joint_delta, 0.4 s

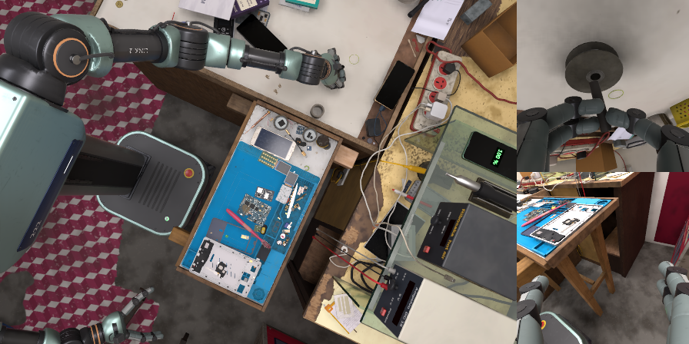R joints -35 34 89 122 -33 -11, 346 -307 789, 68 54 -50, 56 -82 -14, 126, tips 0 -75 146, 12 74 147, -12 74 147. L joints 17 33 57 5 -52 -64, 548 631 823, 35 48 -81, -57 79 22, 4, tips 0 12 130, 12 -7 130, -12 -11 131. Torso joints 795. Camera 484 167 1912, -3 6 -100, 91 42 0

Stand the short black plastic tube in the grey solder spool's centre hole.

L512496469499515491496t500498499i500500501m500503498
